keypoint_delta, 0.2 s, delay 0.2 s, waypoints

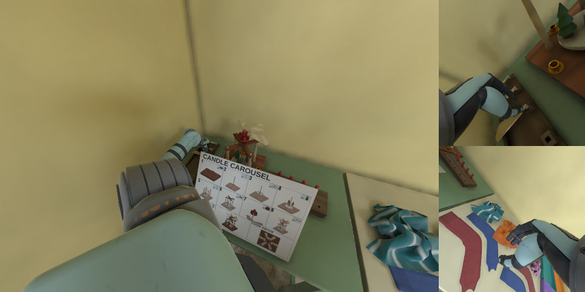R 613 343 -221, 9 100 2, 42 -6 91, 32, tips 13 17 104, 20 61 105, 6 62 105. L -97 608 623, 0 100 0, -42 0 -91, 5, tips 13 -26 104, 13 -52 105, 5 -36 62. Base. Head 61 41. Camera 677, -2 67 74, 100 4 0

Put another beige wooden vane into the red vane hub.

R501500500498501499499501499t500500500i500500500m500500500 L499530499501500505498500496t499495500i500503500m500500499 B500500500
